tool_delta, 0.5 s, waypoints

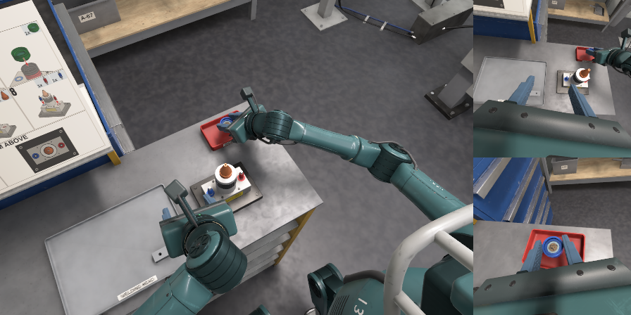R -12 787 542, -58 65 50, 66 1 75, 39. L -79 589 211, -30 74 61, 92 6 38, 68. Base. Camera 845, 2 88 48, 100 -2 0

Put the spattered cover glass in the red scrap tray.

R500500505500500500497 L499496497501502491500 B500500500
